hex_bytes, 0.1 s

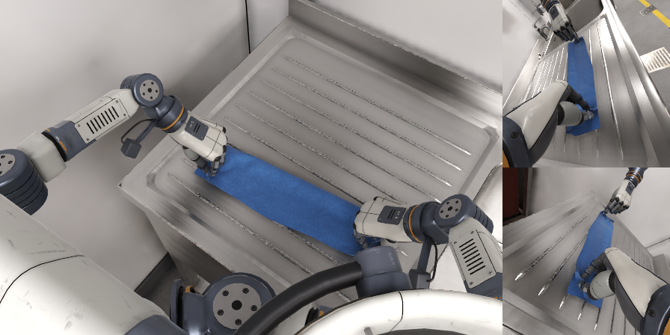R 174 825 318, 1 100 0, -85 1 52, 0, tips 15 36 124, 16 55 125, 6 43 69, -10 41 61, -21 40 55. L -126 822 485, 0 100 0, -95 0 31, 0, tips 14 -41 125, 16 -54 126, 6 -45 62, -10 -43 56, -22 -42 51. Camera 846, -4 86 51, 100 5 0

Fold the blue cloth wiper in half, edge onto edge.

800800807800800800DF98008008008008008008008008008017F880C7FE7F980C8017FD808800800800FEF800800800800800800800800800800800800800800800
